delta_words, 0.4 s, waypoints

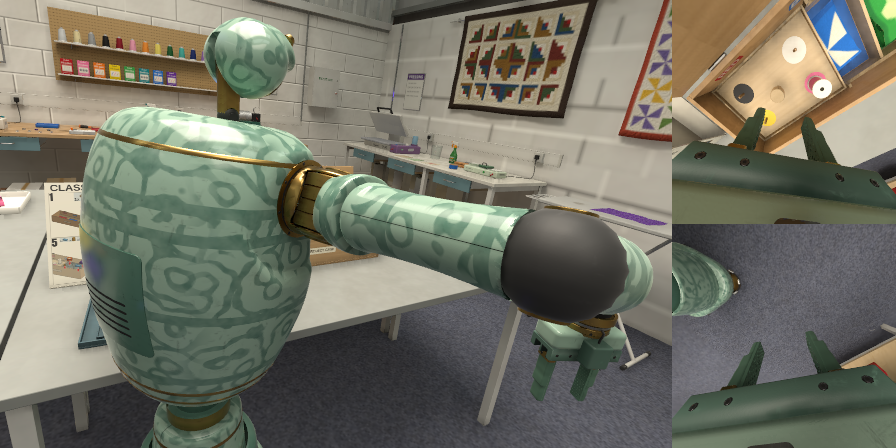R 393 391 470, 0 100 0, 99 0 10, 59. L -154 376 1248, 0 100 1, 93 0 -36, 52. Base. Camera 1368, 3 31 95, 99 -10 0

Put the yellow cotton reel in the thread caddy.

R right 3 down 6 near 66 cw 25 L left 31 near 6 cw 24 B500500500
